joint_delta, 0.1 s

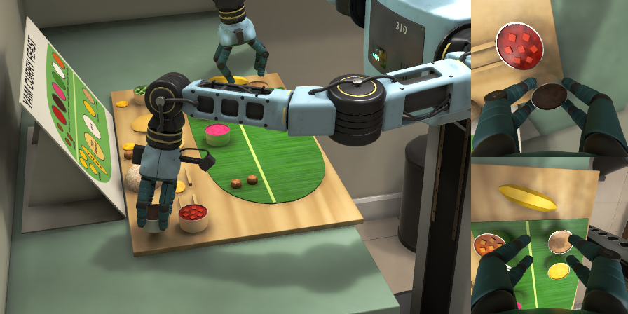R joints 86 90 -79 132 102 -100 -128, 311 -325 82, -15 3 -99, -97 17 15, 55, tips 19 -35 131, 19 36 131, -19 35 131, -19 -35 131. L joints 88 10 -85 47 74 -85 -78, 657 119 59, 22 9 -97, 40 90 17, 36, tips 19 25 130, 19 -27 131, -19 -26 131, -19 26 131. Torso joints 659. Base. Camera 911 1238 843, -29 -81 -51, -93 36 -3

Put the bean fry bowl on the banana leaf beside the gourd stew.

R491421506359457493434503t500499500i500501500m500501500r500498500 L517529513627510458537485t500494498i500512497m500512497r500488497 B500500500
